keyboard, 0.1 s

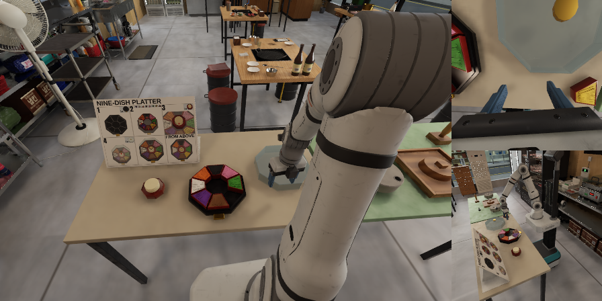R 207 592 432, 0 100 0, 98 0 21, 74. Base. Camera 1486, 0 70 71, 100 0 0

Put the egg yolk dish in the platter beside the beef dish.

> d20 s4 q1
